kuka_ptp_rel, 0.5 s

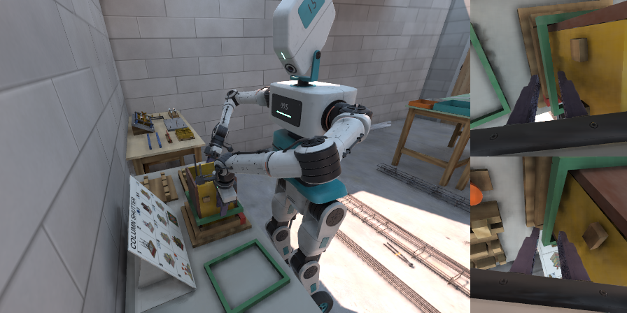R joints 72 71 -104 124 37 -33 -96, 460 -206 872, 54 38 -75, -3 90 43, 32. L joints 90 33 -110 100 95 -53 65, 451 56 874, 2 -33 -94, 3 -94 33, 32. Torso joints 401. Base. Camera 632 719 1439, -32 -84 -44, -93 37 -3

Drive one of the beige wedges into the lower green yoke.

R: PTP_REL {A1 2.32, A2 -3.66, A3 4.16, A4 3.44, A5 0.84, A6 -21.68, A7 21.03}
R: GRIP(43.7)
L: PTP_REL {A1 6.54, A2 4.48, A3 0.94, A4 3.98, A5 4.10, A6 -6.43, A7 -17.36}
